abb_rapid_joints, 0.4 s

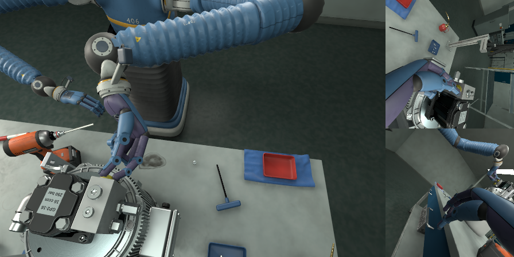R joints 102 67 -117 133 6 9 63, 510 -101 41, 13 60 -79, 17 77 61, 30, tips 15 19 144, 23 64 142, 6 64 142, -10 65 137. L joints 130 44 -104 110 47 -85 -137, 869 225 474, 100 -8 5, -9 -63 77, 0, tips 16 -31 144, 17 -55 143, 6 -36 75, -9 -36 57. Torso joints 203. Camera 955 380 837, -46 -5 -88, -13 99 1
T_ROB_R: MoveAbsJ [101.7,66.9,-117.0,132.8,6.1,9.4,63.0], vmax, fine, tool0;
T_ROB_R: g_MoveTo 29.8;
T_ROB_R: Set_thumb [14.6,19.1,144.4];
T_ROB_R: Set_index [22.9,63.9,142.4];
T_ROB_R: Set_middle [5.9,63.8,142.1];
T_ROB_R: Set_ring [-10.5,64.9,137.3];
T_ROB_L: MoveAbsJ [130.3,43.8,-103.6,109.9,47.3,-84.6,-136.9], vmax, fine, tool0;
T_ROB_L: g_MoveTo 0.0;
T_ROB_L: Set_thumb [16.5,-30.8,144.2];
T_ROB_L: Set_index [17.1,-55.0,142.9];
T_ROB_L: Set_middle [6.1,-36.2,75.2];
T_ROB_L: Set_ring [-8.7,-36.2,57.3];
Set_torso [203.3];

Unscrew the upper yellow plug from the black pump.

T_ROB_R: MoveAbsJ [101.6,66.9,-117.0,132.8,6.1,9.4,63.0], vmax, fine, tool0;
T_ROB_R: g_MoveTo 29.6;
T_ROB_R: Set_thumb [14.5,18.5,144.4];
T_ROB_R: Set_index [22.8,64.1,142.4];
T_ROB_R: Set_middle [5.9,64.3,142.7];
T_ROB_R: Set_ring [-10.5,65.2,137.4];
T_ROB_L: MoveAbsJ [122.5,49.1,-91.1,108.7,59.5,-69.7,-115.1], vmax, fine, tool0;
T_ROB_L: Set_thumb [16.3,-49.5,142.3];
T_ROB_L: Set_index [18.1,-35.8,133.8];
T_ROB_L: Set_middle [6.7,-36.2,71.5];
T_ROB_L: Set_ring [-8.7,-35.5,57.8];
